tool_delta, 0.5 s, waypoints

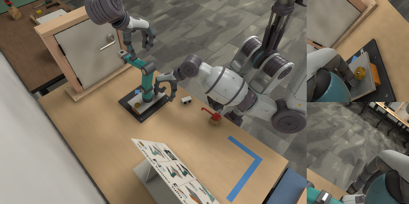R -86 465 631, 0 100 0, 72 0 69, 46, tips 21 25 153, 29 91 155, 6 91 155. L 8 768 625, -17 95 -28, 85 0 -52, 47, tips 22 -10 154, 21 -101 155, 9 -55 93. Base. Camera 1577, -5 80 60, 100 6 0

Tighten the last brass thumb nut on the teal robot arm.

R500500500500500500499t500500500i500500500m500500500 L487494487500500500503t500500500i500494500m500500500 B500500500
